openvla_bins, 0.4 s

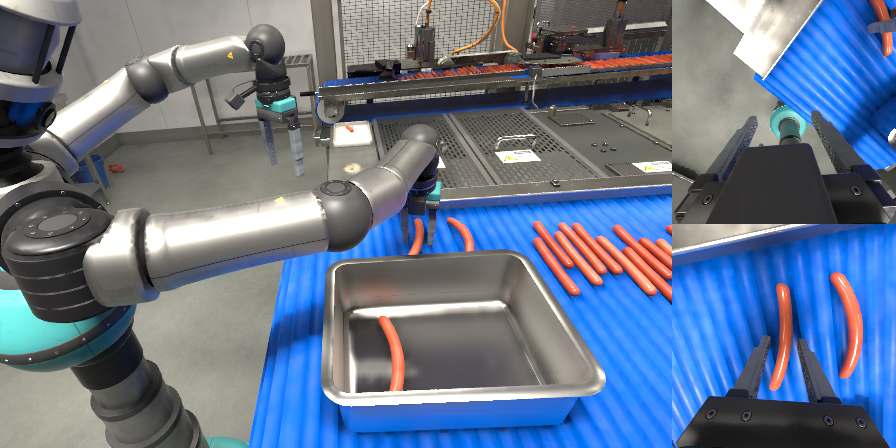R 175 29 830, 13 73 67, 96 9 -28, 40. L -105 -124 811, 8 84 54, 70 34 -63, 80. Camera 510, -8 -84 -54

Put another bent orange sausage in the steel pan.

128 129 130 128 128 128 129 128 128 128 128 128 128 255
